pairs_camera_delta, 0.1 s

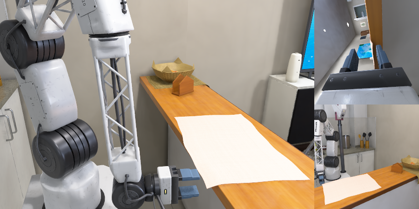R 106 227 755, 99 -5 9, 1 93 37, 48. Camera 504, 0 -93 -37

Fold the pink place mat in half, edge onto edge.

position x=-3 y=+17 z=+11 rotation rx=-0.3 ry=-1.2 rz=+0.8
